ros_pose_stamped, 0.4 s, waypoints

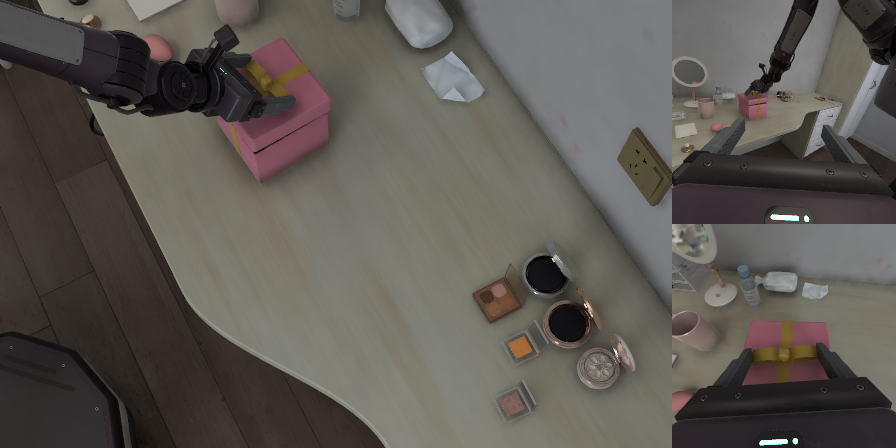R 588 -425 153, 61 -40 -68, -52 -85 4, 91. L 366 102 273, 9 -99 -7, -99 -9 10, 110. Camera -102 -771 1374, 38 13 -92, 29 -96 -2
right_pose: {position: {x: 0.5880, y: -0.4250, z: 0.1526}, orientation: {x: 0.884, y: -0.240, z: 0.381, w: 0.125}}
right_gripper: {position: 0.0909}
left_pose: {position: {x: 0.3659, y: 0.1025, z: 0.2727}, orientation: {x: 0.563, y: -0.467, z: 0.480, w: 0.484}}
left_gripper: {position: 0.1100}

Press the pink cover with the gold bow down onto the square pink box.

right_pose: {position: {x: 0.5820, y: -0.4255, z: 0.1472}, orientation: {x: 0.884, y: -0.240, z: 0.381, w: 0.125}}
right_gripper: {position: 0.0811}
left_pose: {position: {x: 0.3658, y: 0.1024, z: 0.2728}, orientation: {x: 0.563, y: -0.468, z: 0.480, w: 0.484}}
